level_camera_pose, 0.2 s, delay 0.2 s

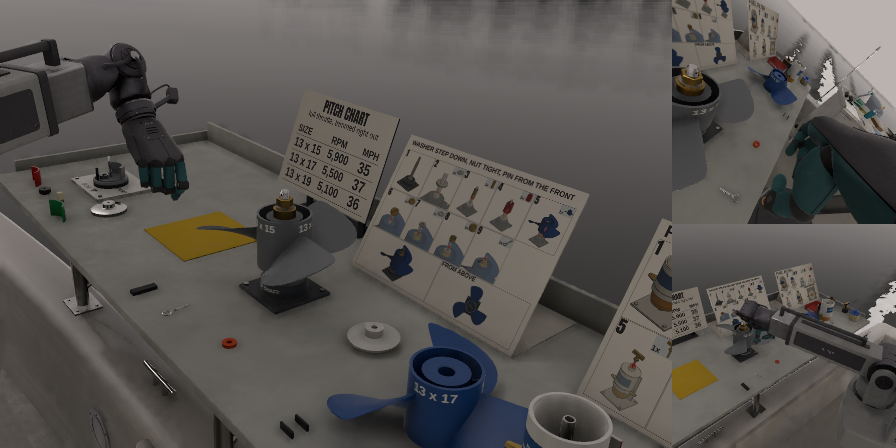R -271 426 1083, 0 100 1, 65 1 -76, 13, tips 18 25 104, 17 70 105, 6 36 87, -9 32 78, -18 32 70. Base. Camera 1470, 1 39 92, 100 -4 0
R432606521500600501565501424013t500500500i500500500m500500500r500500500l500500500 B500500500

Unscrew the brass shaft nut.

R454603531500600500580500440013r500499499
